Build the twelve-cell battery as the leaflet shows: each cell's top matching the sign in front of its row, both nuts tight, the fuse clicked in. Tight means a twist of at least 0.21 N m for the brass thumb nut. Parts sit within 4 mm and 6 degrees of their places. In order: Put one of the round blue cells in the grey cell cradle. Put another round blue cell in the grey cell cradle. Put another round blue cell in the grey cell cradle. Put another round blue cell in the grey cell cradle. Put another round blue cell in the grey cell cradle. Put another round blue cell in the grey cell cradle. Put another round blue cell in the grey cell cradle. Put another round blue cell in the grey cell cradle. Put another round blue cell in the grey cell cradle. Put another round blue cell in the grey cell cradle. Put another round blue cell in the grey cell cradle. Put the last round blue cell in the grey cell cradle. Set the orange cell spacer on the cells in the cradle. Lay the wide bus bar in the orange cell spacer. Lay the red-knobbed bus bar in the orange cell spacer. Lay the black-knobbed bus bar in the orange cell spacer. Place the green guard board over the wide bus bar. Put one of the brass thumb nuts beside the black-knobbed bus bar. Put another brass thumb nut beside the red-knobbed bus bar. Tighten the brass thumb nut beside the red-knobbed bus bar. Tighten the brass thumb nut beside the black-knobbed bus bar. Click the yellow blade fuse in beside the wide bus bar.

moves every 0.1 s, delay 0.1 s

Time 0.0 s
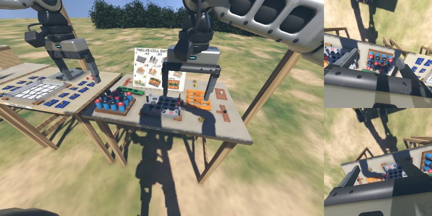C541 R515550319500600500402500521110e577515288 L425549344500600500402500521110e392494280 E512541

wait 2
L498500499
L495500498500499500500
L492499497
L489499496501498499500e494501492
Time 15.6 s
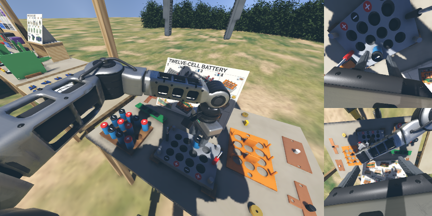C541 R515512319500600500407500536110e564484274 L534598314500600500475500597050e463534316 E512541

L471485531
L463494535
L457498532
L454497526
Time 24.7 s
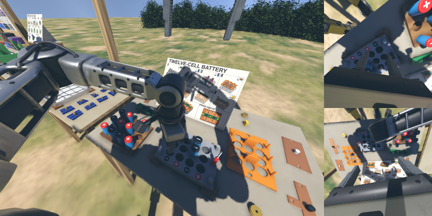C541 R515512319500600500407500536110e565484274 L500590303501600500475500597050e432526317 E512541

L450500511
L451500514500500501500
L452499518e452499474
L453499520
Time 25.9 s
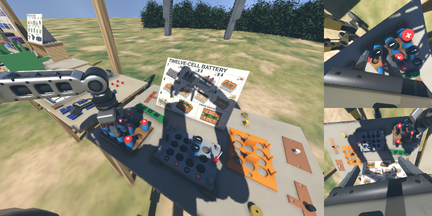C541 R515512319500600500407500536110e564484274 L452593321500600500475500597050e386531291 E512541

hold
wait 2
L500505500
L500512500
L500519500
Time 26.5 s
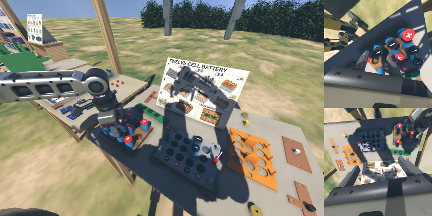C541 R515512319500600500407500536110e564484274 L452594321500600500475500597050e386531292 E512541

L500523500e501505502
L500519500e503502503
L500512500
L500506500
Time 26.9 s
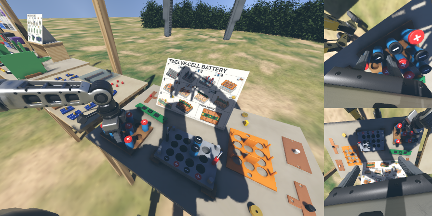C541 R515512319500600500407500536110e565484274 L452603321500600500475500597050e387534293 E512541

hold
hold
L500499500500501500471
hold
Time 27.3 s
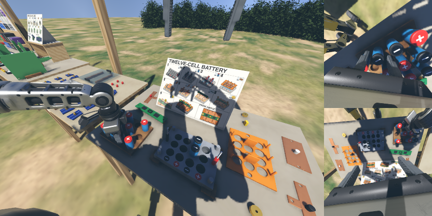C541 R515512319500600500407500536110e565484274 L452605321500600500475500597050e387534293 E512541

L500500500
hold
L500499500
L500492500
L500481500
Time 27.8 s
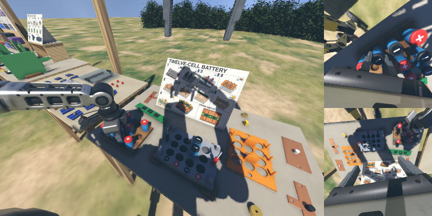C541 R515512319500600500407500536110e565484274 L452605321500600500476500597032e387534293 E512541

L501466500
L503456499
L515458495
L529467489
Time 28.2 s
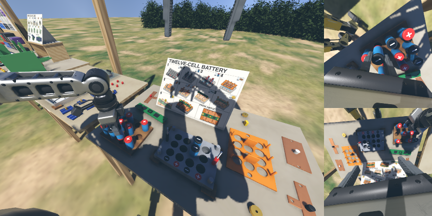C541 R515512319500600500407500536110e565484274 L452591321500600500476500597032e386530292 E512541

L541484485e528486526
L548499484e535489530
L550506483e542495531
L550507482e544496528
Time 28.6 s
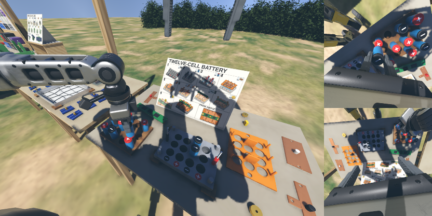C541 R515512319500600500407500536110e565484274 L469583315499600500476500597032e398525302 E512541

L550507482
L550507482
L550507483
L549507483
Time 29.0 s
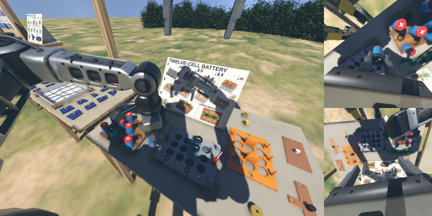C541 R515511319500600500407500536110e564484274 L491586307499600500476500597032e420523314 E512541

L549507482
L549507482e553501504
L545508484e549502500
L537511487e539507498
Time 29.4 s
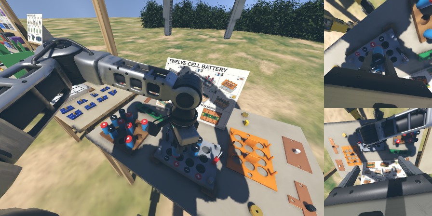C541 R515512319500600500407500536110e564484274 L513589299499600500476500597032e445525318 E512541

L522514493e523507498
L508513498e510507499
L501507500
hold
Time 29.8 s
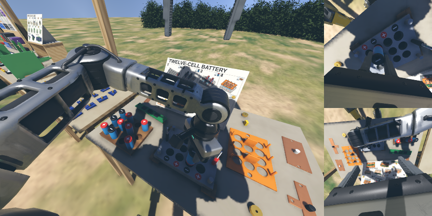C541 R515512319500600500407500536110e564484274 L524594295500600500476500597032e456528317 E512541

hold
hold
hold
L499504500
L500509500
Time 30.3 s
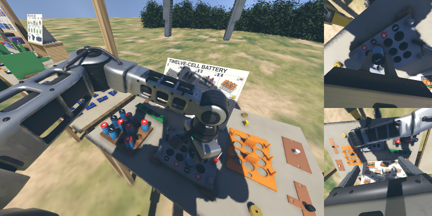C541 R515512319500600500407500536110e565484274 L524596295500600500476500597032e456529317 E512541

L500513500
L500514500
L500513500
L500510500
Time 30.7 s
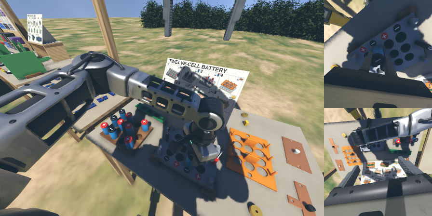C541 R515512319500600500407500536110e565484274 L524601295500600500476500597032e457532317 E512541

L500505500
hold
hold
L500501500500499500518
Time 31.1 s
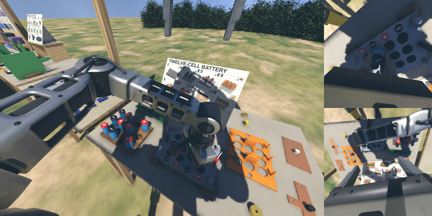C541 R515512319500600500407500536110e565484274 L524604295500600500476500597032e457533317 E512541

hold
hold
hold
L500495500
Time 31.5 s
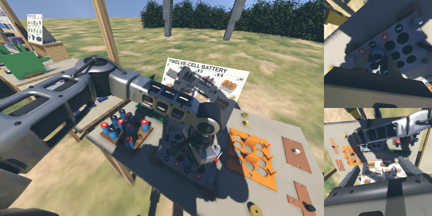C541 R515512319500600500407500536110e565484274 L524604295500600500475500597050e457533317 E512541

L500487500500501500500
L493480503500497500500
L480476507500490500500
L467480512500482500500e464484502
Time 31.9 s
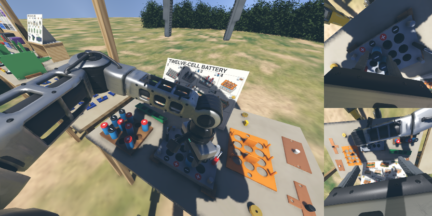C541 R515512319500600500407500536110e565484274 L521597296500600500471500596050e455531317 E512541

L457489517500476500500e454488500
L451495519500474500500
L450497519500473501500
L450498519500473501500
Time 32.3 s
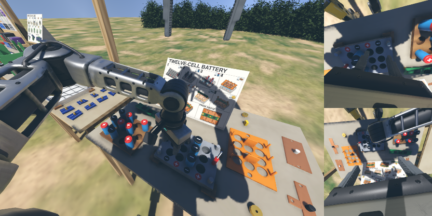C541 R515512319500600500407500536110e565484274 L502592303500600500439500579050e435526317 E512541

L450498519500473500500
L450497519500473500500e448498479
L450497519500473501500e452498476
L451497519500473501500e455500473
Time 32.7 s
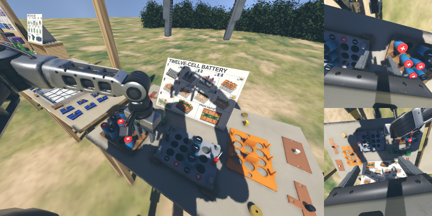C541 R515512319500600500407500536110e565484274 L480591312500600500412500547050e411525310 E512541

L451497519500473500500
L450497519500473500500
L450497520500473501500
L453499519500474501500
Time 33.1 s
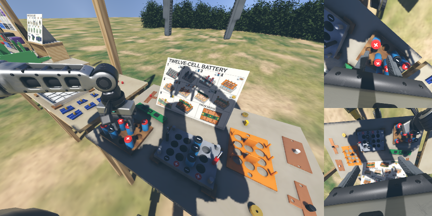C541 R515511319500600500407500536110e565484274 L458590321501600500400500507050e392527297 E512541

L457502517500476500500
L468506512500483500500
L484510506500492501500
L496510502500497501500
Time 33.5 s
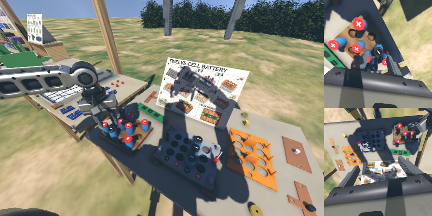C541 R515511319500600500407500536110e565484274 L441591327500600500403500476050e382530286 E512541

hold
L500501500
hold
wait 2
L500506500
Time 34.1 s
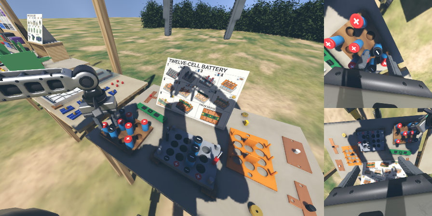C541 R515512319500600500407500536110e564484274 L441593327500600500403500475050e382531286 E512541

L500512500
L500519500e500501501
L501523500
L501519500
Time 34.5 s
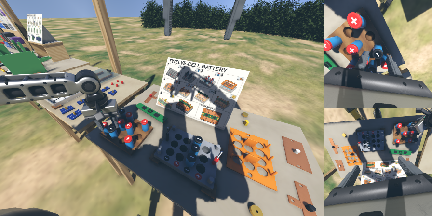C541 R515512319500600500407500536110e564484274 L441598327500600500403500475050e382531287 E512541

L500512500
L500506500
hold
hold
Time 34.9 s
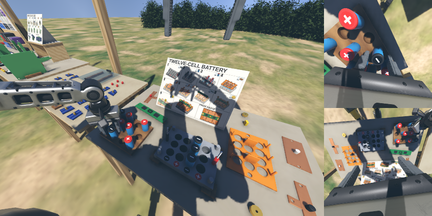C541 R515512319500600500407500536110e565484274 L441604327500600500403500475050e383533288 E512541

L500499500500501500471
hold
hold
hold
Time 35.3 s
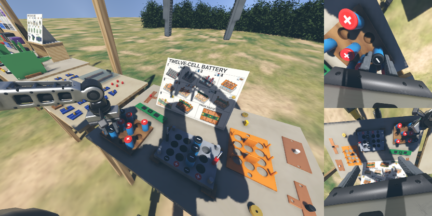C541 R515512319500600500407500536110e565484274 L441604327500600500403500476032e383533288 E512541

L500499500
L500492500
L501481500
L502466501
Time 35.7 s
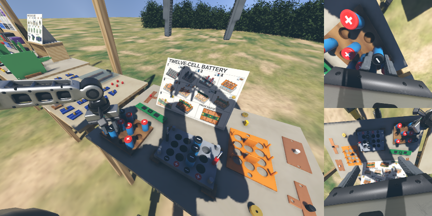C541 R515512319500600500407500536110e565484274 L441602327500600500403500476032e383533287 E512541

L505454501
L511449503
L518451505e512480513
L528458508
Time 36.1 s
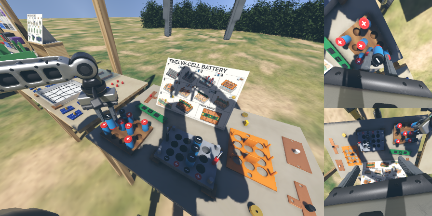C541 R515512319500600500407500536110e565484274 L445582328500600500403500476032e384528288 E512541

L538466511
L545477513
L549487514
L551497514e542490528
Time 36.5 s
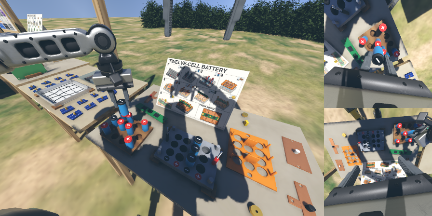C541 R515512319500600500407500536110e565484274 L462569333499600500403499476032e396520299 E512541

L551504514e544493525
L551508514e545497522
L551510514e546501519
L551511515e548503516
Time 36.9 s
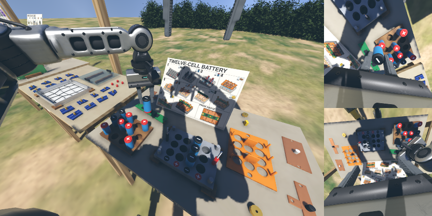C541 R515512319500600500407500536110e565484274 L482570338499600500403499476032e416516311 E512541

L551512515e551505513
L550512513e551507509
L549513510e550509505
L546517500e544511502
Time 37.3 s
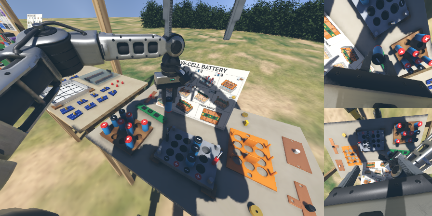C541 R515512319500600500407500536110e565484274 L508576345499600499403499476032e439519316 E512541

L539522487e533511500
L520524471e509506500
L501524460
L489521459
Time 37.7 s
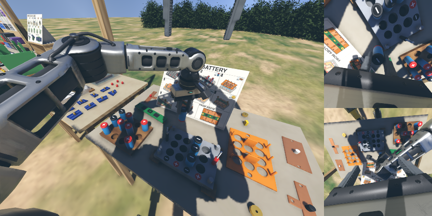C541 R515512319500600500407500536110e564484274 L521586336499600501403500476032e452522317 E512541

L486520465
L491518479
L497515492
L499508499
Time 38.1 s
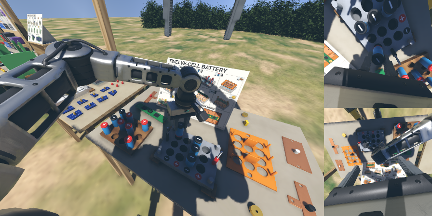C541 R515512319500600500407500536110e565484274 L517594324500600501403500476032e446525318 E512541

hold
hold
hold
hold
L500504500
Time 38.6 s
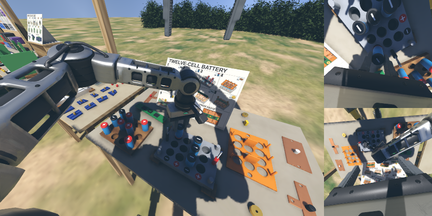C541 R515512319500600500407500536110e565484274 L517595323500600500403500476032e446526318 E512541

L500509501500499500500
L501513501
L501514500
L500513499
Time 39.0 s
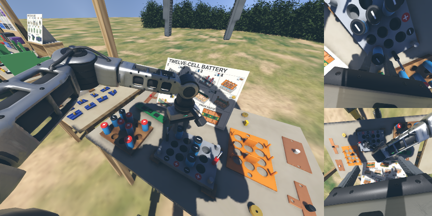C541 R515512319500600500407500536110e565484274 L517600324500600500403500475032e447528318 E512541

L500510500e500502500
L500505500
L500501500
hold
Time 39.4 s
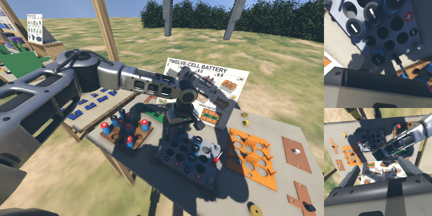C541 R515512319500600500407500536110e565484274 L517604324500600500403500475032e447530318 E512541

hold
L500501500500500500518
hold
hold
hold
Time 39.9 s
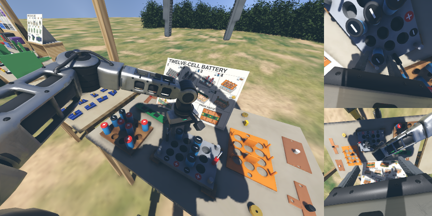C541 R515512319500600500407500536110e565484274 L517604324500600500403500475050e447530318 E512541

L500495500
L500487500
L498476503
L496466508
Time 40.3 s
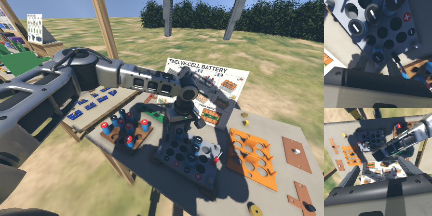C541 R515512319500600500407500536110e565484274 L517600324500600500403500475050e447529318 E512541

L489469519
L479483533
L469494540e478499499
L463497538e475499498
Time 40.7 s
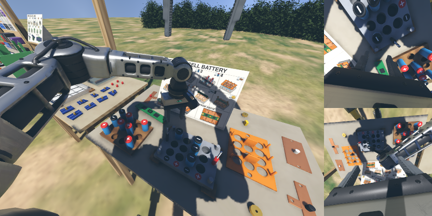C541 R515512319500600500407500536110e565484274 L510589335500600500403500475050e441524318 E512541

L459497532e470499496
L454499526500500500500e467502495
L451500520e464501492
L449501514e463502490
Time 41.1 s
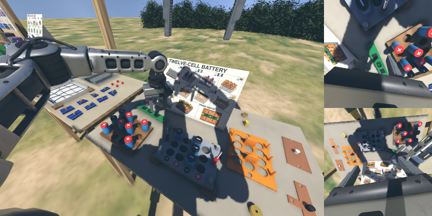C541 R515512319500600500407500536110e565484274 L491588348500600500403500475050e428524316 E512541

L449501510e464501488
L448501509e464500485
L448501509
L448501509
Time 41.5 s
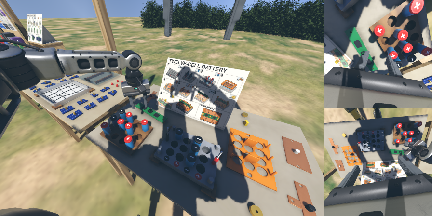C541 R515512319500600500407500536110e565484274 L467589353500600500403500475050e412525311 E512541

L451502509
L455505508
L467508506
L484512503
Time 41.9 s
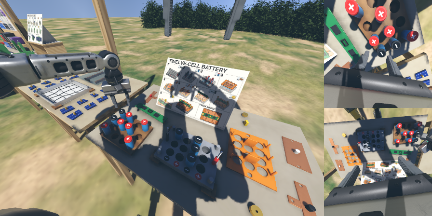C541 R515512319500600500407500536110e565484274 L447590357500600500403500475050e400527304 E512541

L496511501
hold
hold
hold
hold
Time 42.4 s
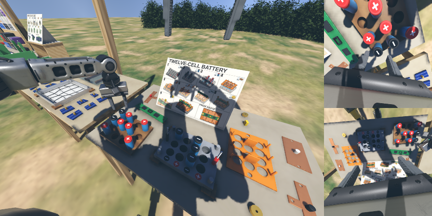C541 R515512319500600500407500536110e565484274 L444594357500600500403500475050e398529303 E512541

hold
L500506500
L500512500e501502501
L500519500e502504502
L500523500e502507502
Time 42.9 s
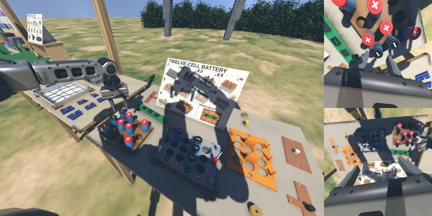C541 R515512319500600500407500536110e565484274 L445597357500600500403500475050e398530303 E512541

L500520500e502507502
L500512500e501504501
L500505500
hold
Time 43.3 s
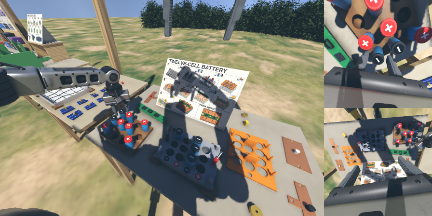C541 R515512319500600500407500536110e565484274 L444605357500600500403500475050e399532304 E512541

hold
L501500500500501500471
hold
hold
hold
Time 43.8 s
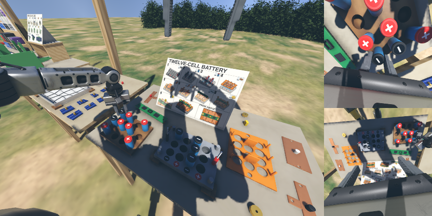C541 R515512319500600500407500536110e565484274 L445605357500600500403500476032e399532304 E512541

L500499500
L500492500
L500482500
L500467500
L501455498
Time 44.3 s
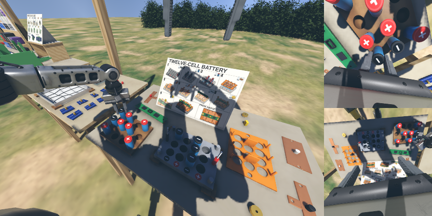C541 R515512319500600500407500536110e565484274 L445602357500600500403500476032e399531303 E512541

L507454488
L514461476e495482493
L521476466
L525490459
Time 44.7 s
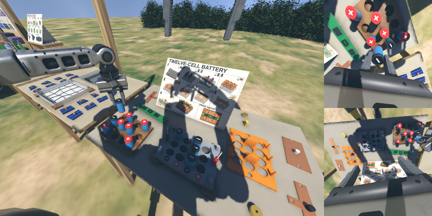C541 R515512319500600500407500536110e565484274 L447584353500600500403500476032e397524301 E512541

L527497455
L527498454
L528498455
L528498455
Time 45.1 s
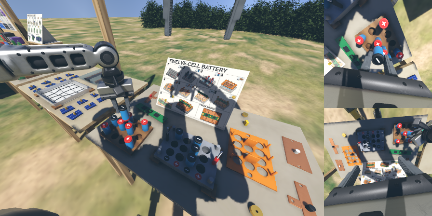C541 R515512319500600500407500536110e565484274 L459579333500600501403500476032e395522299 E512541

L528498455e511491507
L528498455e516489510
L529499455e521490513
L531499457e528490516
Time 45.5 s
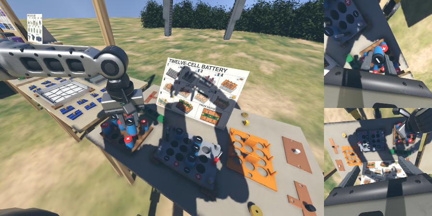C541 R515512319500600500407500536110e565484274 L471579313500600501403500476032e400519302 E512541

L537502465e539491520
L542506475e549492521
L545512494e549498519
L545516513
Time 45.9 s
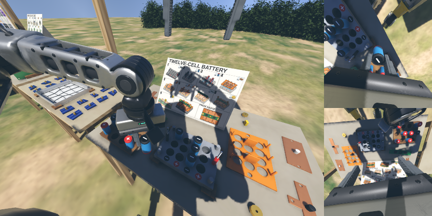C541 R515512319500600500407500536110e565484274 L487580297499600500403499476032e417515311 E512541

L540517527
L535518535500499499500
L529519535
L523519530
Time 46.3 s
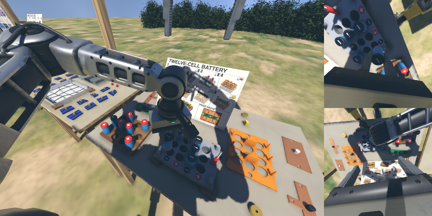C541 R515512319500600500407500536110e565484274 L505587306499600499403499475032e435519316 E512541

L514518519
L505515508
L501508502
hold
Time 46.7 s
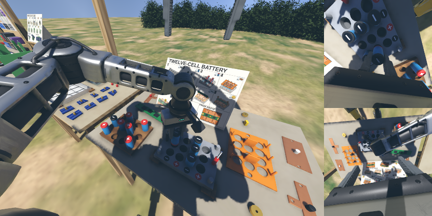C541 R515512319500600500407500536110e564484274 L511595314500600500403500475032e441524318 E512541

hold
L499500501
hold
hold
hold
